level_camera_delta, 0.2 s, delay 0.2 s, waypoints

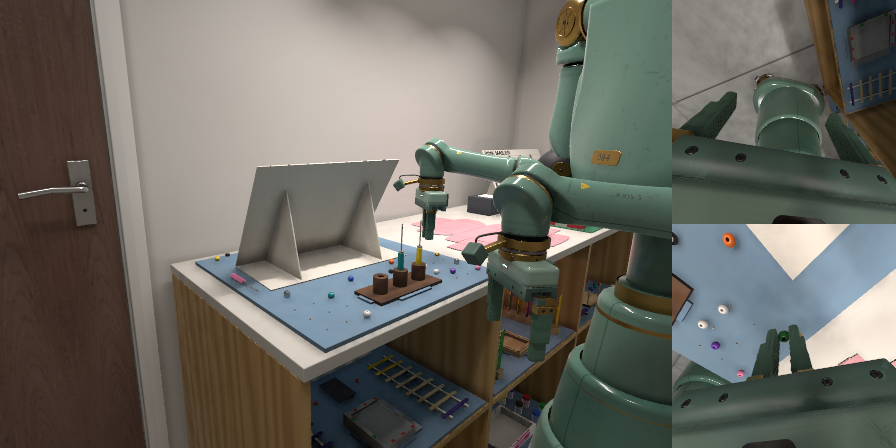R 249 265 1024, -1 100 0, -12 0 99, 13. L 272 294 546, 0 100 0, -10 0 100, 110. Base. Camera 1142, 0 23 97, 100 0 0

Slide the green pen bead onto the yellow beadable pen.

R503466470500505499497 L499500500 B500500500
